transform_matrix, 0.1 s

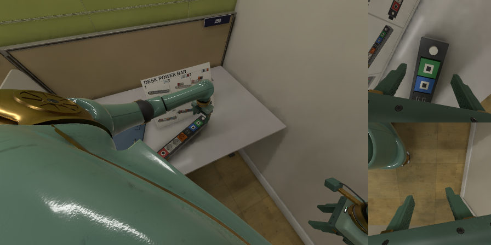R 346 -320 923, 0 0 -100, 96 -26 0, 58. L 505 230 846, 0 -1 -100, -15 -99 1, 82. Base. Head 37 56. Camera 104 43 1423, 45 34 -83, 60 -80 0
right matrix: 0.264 0.965 -0.003 0.346 0.965 -0.264 -0.001 -0.320 -0.001 -0.002 -1.000 0.923; gripper: 0.058
left matrix: 0.989 -0.145 0.003 0.505 -0.145 -0.989 -0.006 0.230 0.004 0.005 -1.000 0.846; gripper: 0.082
base: 0.000 0.000 0.000
head: 0.650 0.970

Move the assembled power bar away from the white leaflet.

right matrix: 0.264 0.965 -0.002 0.346 0.965 -0.264 -0.002 -0.319 -0.002 -0.002 -1.000 0.923
left matrix: 0.989 -0.145 -0.005 0.456 -0.145 -0.989 -0.008 0.237 -0.004 0.008 -1.000 0.844
